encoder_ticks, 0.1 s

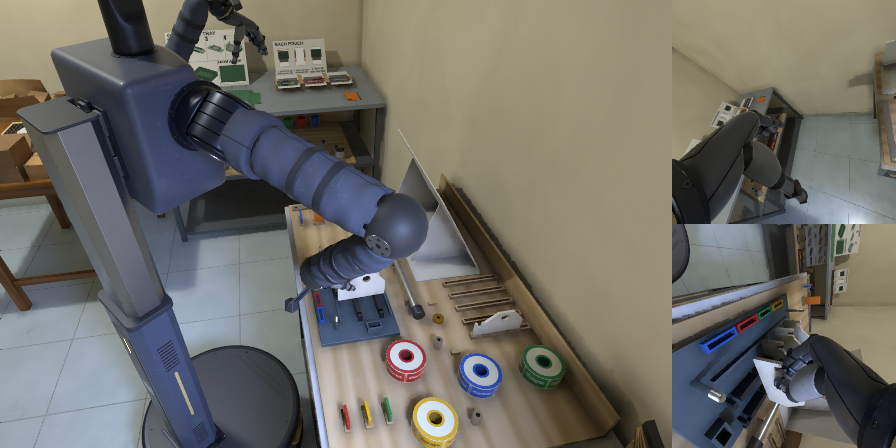R joints 41 80 -120 124 -57 -44 59, 280 -326 96, 55 -36 -76, 43 90 -11, 0, tips 16 39 124, 23 55 125, 4 52 125, -12 50 121, -28 51 109. L joints 52 39 -13 115 46 -115 28, 528 295 481, 0 0 -100, -100 0 0, 96, tips 15 12 123, 21 -106 124, 4 -106 125, -13 -107 122, -28 -104 102. Torso joints 847. Base. Camera -305 -808 891, 58 53 -62, 67 -75 -1
2510,2963,680,3459,1401,1550,2724,0,16,39,124,23,55,125,4,52,125,-12,50,121,-28,51,109,2643,2495,1902,3353,2574,740,2363,96,15,12,123,21,-106,124,4,-106,125,-13,-107,122,-28,-104,102,847,0,0,2048

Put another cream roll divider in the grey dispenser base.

2509,2962,680,3458,1399,1549,2725,1,14,69,109,19,34,115,5,45,121,-12,45,119,-27,51,109,2643,2496,1902,3353,2574,740,2363,96,15,12,123,21,-106,124,4,-106,125,-13,-107,122,-28,-104,102,847,0,0,2048
